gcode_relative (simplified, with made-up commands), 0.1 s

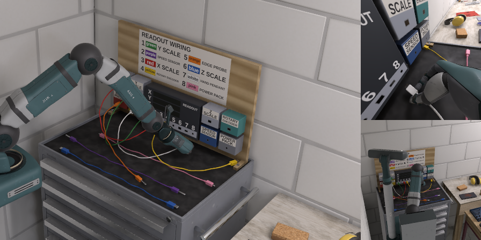R 703 -200 20, 61 40 -68, 23 -92 -33, 9, tips 13 18 127, 19 43 118, 5 40 64. Base. Camera -689 -1315 1118, 68 56 -48, 66 -75 6

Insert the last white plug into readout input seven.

G91 G1 X-1.8 Y0.8 Z2.4 A0.0 B0.0 C0.0 S0.0
